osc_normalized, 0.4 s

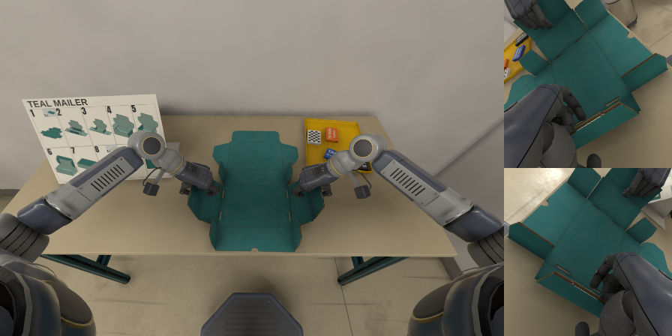R 434 -185 923, 0 -10 -99, 5 99 -10, 31, tips 14 12 108, 17 72 107, 7 44 74, -10 40 65, -22 40 58. L 439 163 922, 0 10 -99, -2 99 10, 32, tips 14 -11 108, 17 -72 107, 6 -44 74, -10 -40 65, -21 -39 59. Base. Head 0 52. Camera 109 0 1490, 61 0 -79, 0 -100 0

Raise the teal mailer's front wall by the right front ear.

[-0.021, 0.028, 0.334, 0.000, 0.000, 0.000, 0.47, 0.014, 0.056, 0.009, 0.000, 0.006, 0.002, 0.000, 0.000, 0.000, 0.000, 0.000, 0.000, 0.006, -0.006, 0.005, 0.023, -0.027, 0.337, 0.000, 0.000, 0.000, 0.48, 0.013, -0.057, 0.007, 0.000, 0.000, 0.000, 0.000, 0.000, 0.000, 0.000, 0.000, 0.000, 0.000, 0.000, 0.000, 0.000, 0.000, 0.000, 0.000, 0.000]
